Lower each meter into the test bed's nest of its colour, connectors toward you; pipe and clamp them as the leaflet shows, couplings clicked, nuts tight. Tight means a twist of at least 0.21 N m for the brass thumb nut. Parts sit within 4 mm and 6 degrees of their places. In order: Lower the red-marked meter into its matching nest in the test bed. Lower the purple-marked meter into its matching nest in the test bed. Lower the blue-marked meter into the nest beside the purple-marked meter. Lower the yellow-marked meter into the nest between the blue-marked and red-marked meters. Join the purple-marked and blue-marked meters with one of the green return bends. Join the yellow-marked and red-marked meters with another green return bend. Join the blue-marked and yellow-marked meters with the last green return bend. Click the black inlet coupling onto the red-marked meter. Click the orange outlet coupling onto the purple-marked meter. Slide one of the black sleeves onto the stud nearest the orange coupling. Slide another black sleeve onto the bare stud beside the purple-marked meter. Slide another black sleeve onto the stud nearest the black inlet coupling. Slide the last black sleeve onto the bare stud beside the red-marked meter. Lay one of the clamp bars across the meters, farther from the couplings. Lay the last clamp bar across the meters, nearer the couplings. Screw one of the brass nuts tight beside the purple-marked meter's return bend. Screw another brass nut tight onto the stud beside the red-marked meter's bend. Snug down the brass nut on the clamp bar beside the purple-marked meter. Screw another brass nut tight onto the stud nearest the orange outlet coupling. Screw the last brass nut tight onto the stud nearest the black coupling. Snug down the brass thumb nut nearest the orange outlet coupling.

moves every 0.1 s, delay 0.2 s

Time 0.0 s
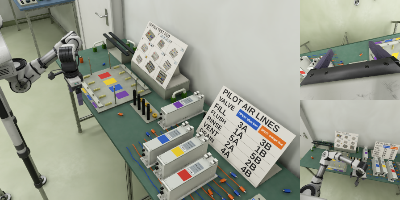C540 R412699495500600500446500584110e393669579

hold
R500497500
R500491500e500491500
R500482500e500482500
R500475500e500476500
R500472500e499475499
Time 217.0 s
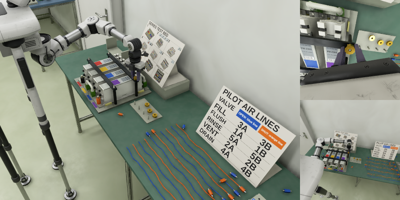C540 R479734583500600500567500426029e412675644

R501500499500561500500
R501500499500562500500
R501500499499562500500e502512501
R501500499499561500500
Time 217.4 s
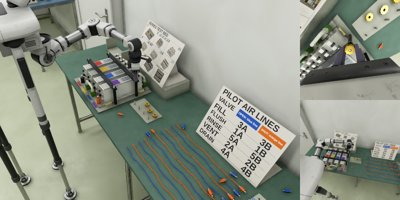C540 R479734583500600500498500400029e412677644

R501499499500561500500
R501499499500562500500
R500499498499562500500
R500499498499561500500
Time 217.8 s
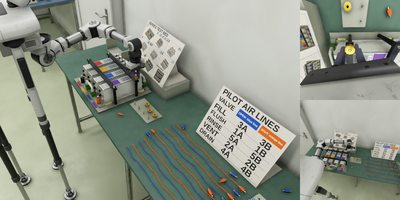C540 R479734583500600501422500437029e413681645

R500499498500561501500
R500499498500561501500
R500499498499562501500
R500499498499562501500e501509500
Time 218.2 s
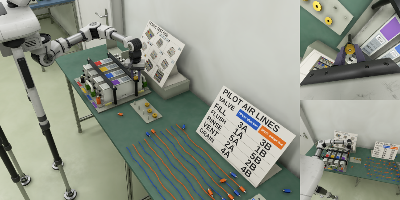C540 R479734584500600501402500519029e413683645

R500499498499561500500
R500499498500561500500
R499499498500562500500
R499499498500562500500
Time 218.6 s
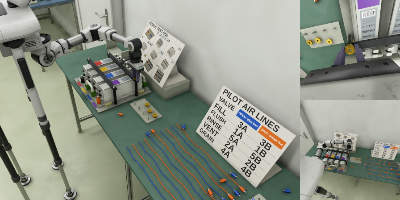C540 R479734583500600500451500587029e413686645

R499499499500561501500
R499499499500556501500
R499499499500535500500
hold
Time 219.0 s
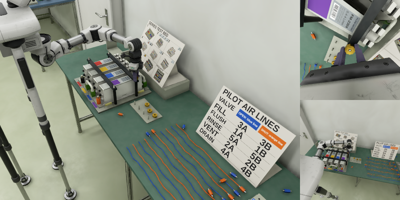C540 R479735583500600500535500594029e413687645

R500499499500502500500
hold
hold
R500499499500500500510
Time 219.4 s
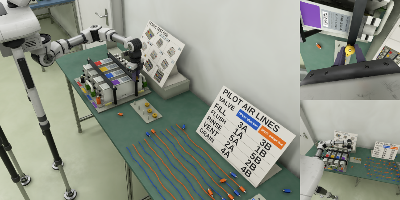C540 R479735583500600500554500584028e414688645

R500499499500500500509
hold
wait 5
R500500500500494500500
R500500500500473500500
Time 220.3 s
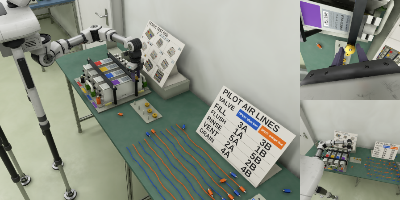C540 R479734583500600500554500584037e414687645

R500500500500452500500
R500500501500441500500e499500501
R500500501500439500500
R500500500500439500500
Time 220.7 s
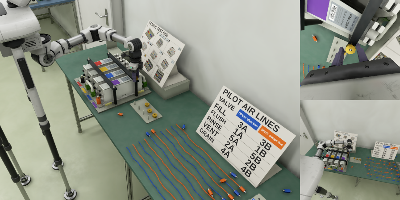C540 R479734583500600500522500598037e414687645

R500500500500439500500
R500500500500439500500
R500500500500439500500
R500500500500439500500
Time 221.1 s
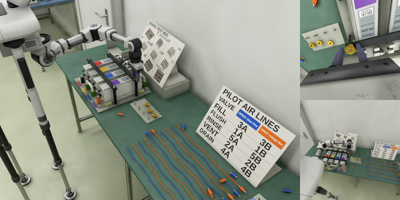C540 R479734583500600500440500580037e413686645

R500500500500438500500
R500500500500438500500e500498500
R500500500500439500500
R500500500500439500500
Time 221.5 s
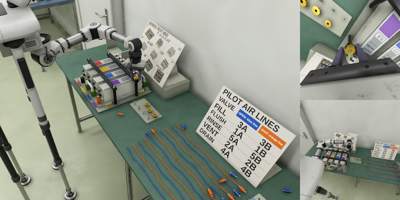C540 R479734583499600500400499505037e413683645

R500500500501439500500
R500500500501439500500
R500500500500439500500
R500500500500439499500
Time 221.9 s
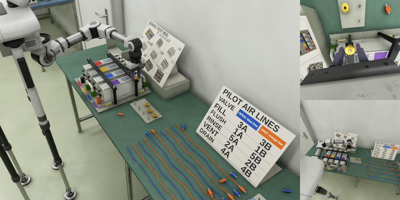C540 R479734583499600500432499427037e413681645

R500500500500439500500
R500500500500439500500
R500500500500439500500
R499500500501439500500
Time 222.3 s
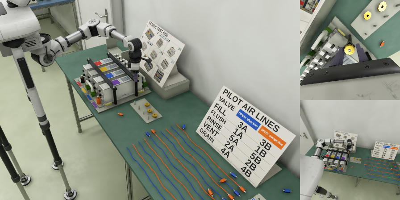C540 R479734583499600500522500402037e412677644

R500499500501438500500
R500500500500439500500e499492498
R500500500500439500500
R500500501500439500500
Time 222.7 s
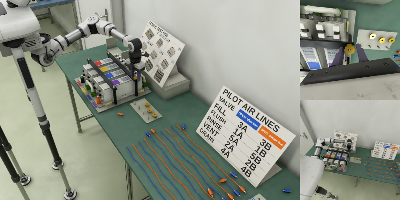C540 R479734583499600500583501445037e412673643

R500499500500444500500
R500500500500465500500
hold
R500500500500498500500
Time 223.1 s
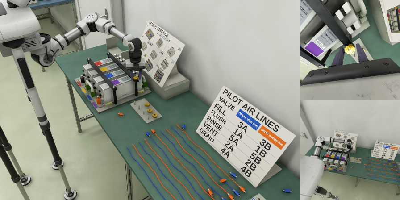C540 R479734583500600500597500526037e411669643

hold
hold
R500500500500500500463
hold
hold
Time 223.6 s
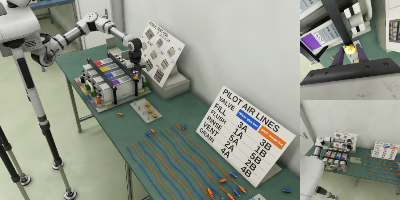C540 R479734583500600500593500537037e411668642

hold
hold
hold
R500500500500506500500
R500500500500527500500
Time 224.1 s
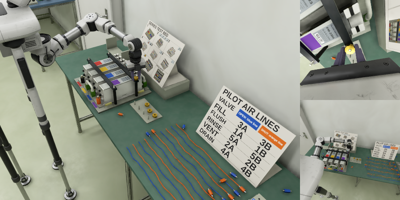C540 R479734583500600500593500537028e411668642

R500500500500548500500
R500500500500559500500
R500500500500561500500e503516503
R500500499500561500500
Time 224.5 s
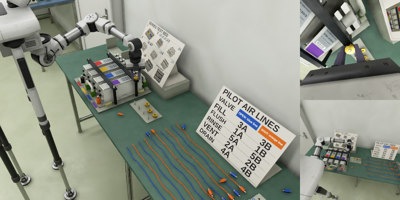C540 R479734583500600500600500503028e411670643

R500500499499561500500
R500499499500561500500
R500499499500561500500
R500499499499562500500
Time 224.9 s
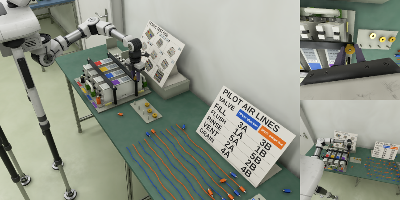C540 R479734583500600500567500426028e412676644

R500499499500562501500
R500499499500561501500
R500499499499561500500
R500499499499562500500
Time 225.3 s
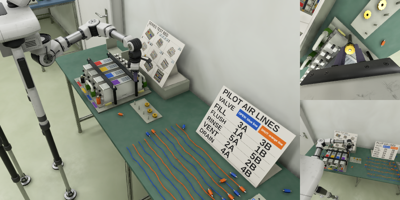C540 R479734583500600500486500401028e412679645

R500499499499562500500
R500499498499561500500
R500499498499561501500
R500499498499561501500
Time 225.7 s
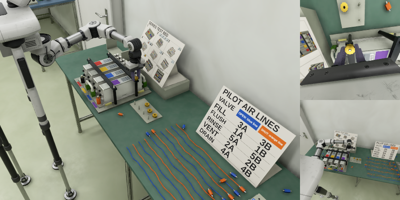C540 R479734583500600500415500447028e413682645

R500499498500561501500e502508499
R500499498500562500500
R500499498499562501500
R500499498499561501500
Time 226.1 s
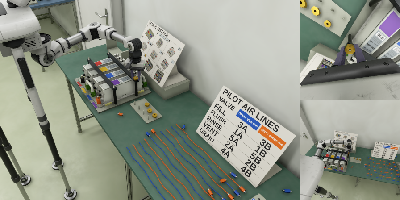C540 R479734583500600500404500529028e413684645

R500499498500561500500
R500499498500562500500
R499499498500562500500
R499499499500561500500
